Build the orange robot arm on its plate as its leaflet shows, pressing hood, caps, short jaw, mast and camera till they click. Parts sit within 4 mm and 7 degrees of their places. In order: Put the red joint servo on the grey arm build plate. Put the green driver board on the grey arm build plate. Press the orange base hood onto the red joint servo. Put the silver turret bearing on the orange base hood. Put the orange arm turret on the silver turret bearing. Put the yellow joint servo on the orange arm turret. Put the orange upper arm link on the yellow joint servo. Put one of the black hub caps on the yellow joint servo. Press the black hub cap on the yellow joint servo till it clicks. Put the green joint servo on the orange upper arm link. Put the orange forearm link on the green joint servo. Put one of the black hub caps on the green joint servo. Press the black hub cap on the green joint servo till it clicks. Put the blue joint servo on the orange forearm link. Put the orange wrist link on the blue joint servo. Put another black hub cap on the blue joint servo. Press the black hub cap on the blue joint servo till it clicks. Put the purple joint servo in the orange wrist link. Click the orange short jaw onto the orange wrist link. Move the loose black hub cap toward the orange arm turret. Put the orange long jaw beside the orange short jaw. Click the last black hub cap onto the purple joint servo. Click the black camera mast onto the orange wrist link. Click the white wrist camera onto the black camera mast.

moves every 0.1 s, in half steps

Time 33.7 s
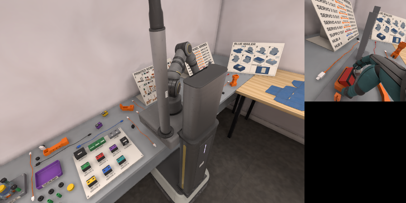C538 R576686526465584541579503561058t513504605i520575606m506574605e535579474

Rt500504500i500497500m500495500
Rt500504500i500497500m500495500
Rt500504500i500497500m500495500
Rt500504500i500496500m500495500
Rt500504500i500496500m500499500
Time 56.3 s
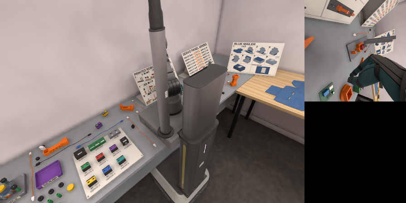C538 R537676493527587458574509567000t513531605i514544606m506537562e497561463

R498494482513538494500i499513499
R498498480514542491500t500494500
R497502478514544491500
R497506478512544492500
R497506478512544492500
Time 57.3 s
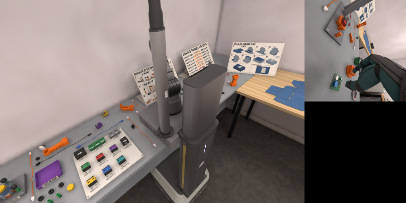C538 R535678483512593465599490510015t513520605i513558605m506537562e494565468

R495506491512544492500
R496504493514544491500e509512514
R496506493512542490500e511512515
R497506497512542492500e509512514
R495506497512542492500
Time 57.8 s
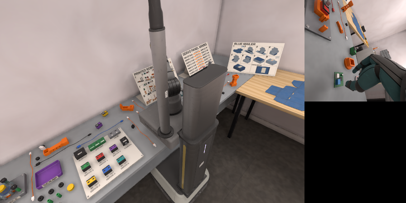C538 R534680481507596472594484471015t513520605i513558605m506537562e496568471

R497504497514542491500
R497504497514542490500
R499504496514542490500
R499504496512544490500
R498504494512544490500
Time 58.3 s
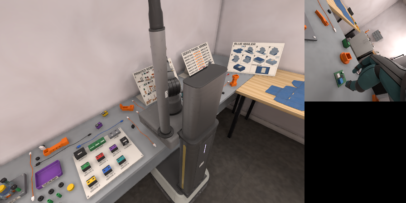C538 R533681481507598480578482440015t513520605i513558605m506537562e496570473

R499502496512542490500
R501502496514542490500e516504505
R501504496514542490500
R501506496514542490500
R499504496510530493500
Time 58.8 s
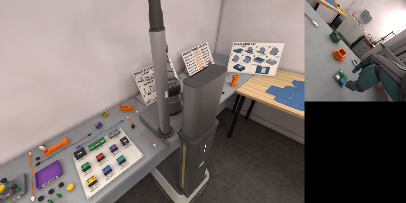C538 R533682480509599487552484416015t513520605i513558605m506537562e499572475

hold
hold
hold
R501518497
R503536495498500501500
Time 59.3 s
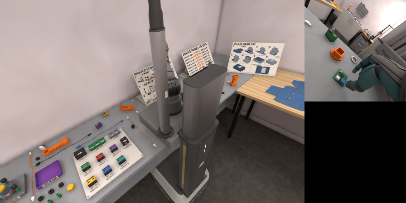C538 R532683480510599489546486412015t513520605i513558605m506537562e500572475

R503544495
R501536497
R500528500
R499524503
R499516503
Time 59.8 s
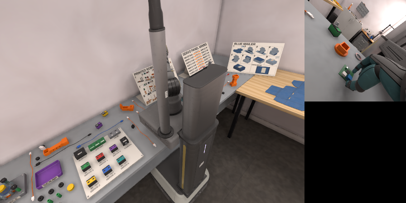C538 R533691479510599488546485413015t513520605i513558605m506537562e499579479

hold
hold
Rt500504500i500498500
Rt500506500i500496500
Ri500496500
Rt500505500i500496500
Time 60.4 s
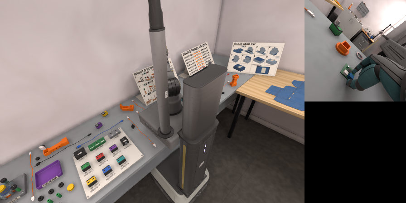C538 R533692479510599488546485413009t513525605i513555605m506537562e499579480

Rt500504500i500496500
Rt500504500i500496500
R500500500t500504500i500495500
Rt500504500i501495500
Rt500501500i500499500
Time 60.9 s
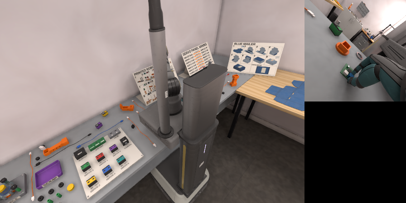C538 R533692479510599488546485413002t513529605i513550606m506537562e499579480

Rt501505498i501495498m500500499
Rt501510496i502491496m500500497
Rt501512495i502488495
Rm500500497
Ri501490496m500500497
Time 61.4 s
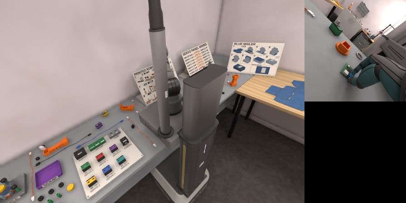C538 R533692479510599488546485413000t513530604i513549605m506537559e499579480

hold
R501496502i502490497m500500497
R501492502
R500488500
R500484500t501511497m500500498
R500476500
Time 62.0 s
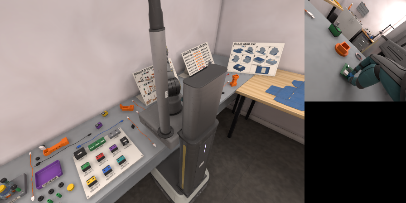C538 R533691479510599488546485413000t513531604i514549605m506537555e499578479

R501472502
R500480500i501489496m500501498
R500490500
hold
hold
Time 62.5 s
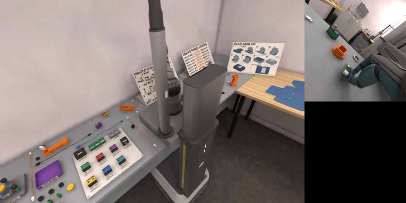C538 R533687479510599488546485413001t513531604i513549605m506538553e499575477

hold
R504488505506500505500
R508474512509502510500
R520460525516502518500
R529452539522502523500
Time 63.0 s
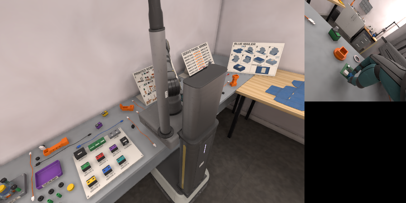C538 R535682482502600495546494411001t513531604i513549605m506538553e502571474

R539446553527502525500e556448458
R546442559529502527500
R550442560532502528500
R551444557532504528500
R549450556534504527500
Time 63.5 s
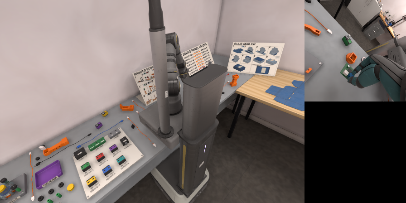C538 R544671494484597516543522412001t513531604i513549605m506538553e514561465

R548456552535504527500
R544464547535502527500
R540468540535502525500
R538476534535502525500
R534482529537502524500
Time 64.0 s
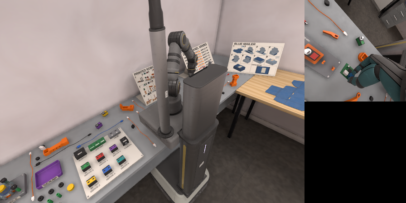C538 R554662506464582544532555423000t513531604i513549605m506538553e523558459

R530490524538502522500
R525496521538502522500
R522506516538502522500
R519516515538500522500
R516526512538500520500
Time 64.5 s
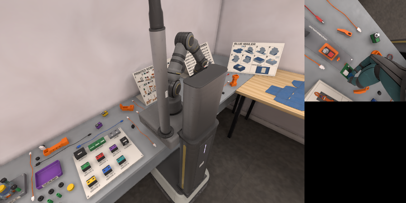C538 R559662511452558565520580443000t513531604i513549605m506538553e532559455

R513532509539500519500
R510540505539498519500t503511496
R507546502539498519500
R504552501539498517500e581550477
R502554499541498517500
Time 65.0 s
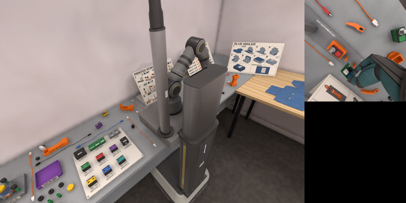C538 R561671513445529578508595470000t515531604i513549605m506538553e547567452

R497550499540496515500
R497544499536496514500t500510496
R496528501524496509500
hold
hold
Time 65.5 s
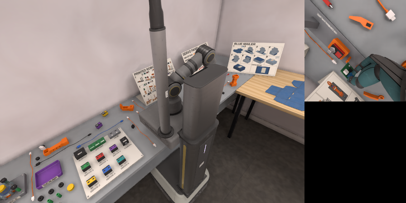C538 R561678513441508580501600490000t514531604i513549605m506538553e560579447

hold
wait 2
R497502499505498496500
R497504499510494493500
R497506497516492491500
R497506499516492491500t499510497
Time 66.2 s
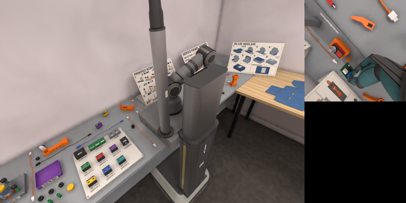C538 R560679512439506579505600496000t514531604i513549605m506538553e561580446

R496504499510494493500
hold
R498500501
hold
hold
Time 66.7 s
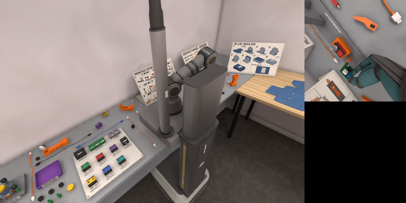C538 R560679512437505578508600500001t513531604i513549605m506538553e562581445

R498500501
R496500499501502502500
R496502499
hold
R498504501
R498504501
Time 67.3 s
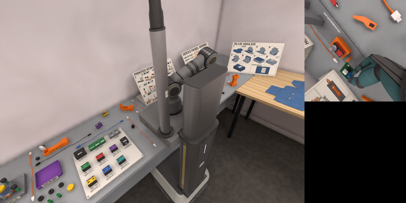C538 R560679512438504578507600501001t513531604i513549605m506538553e562581444

R496504501
R496504501498502501500
R498504501497502503500
hold
R498500501500500500500
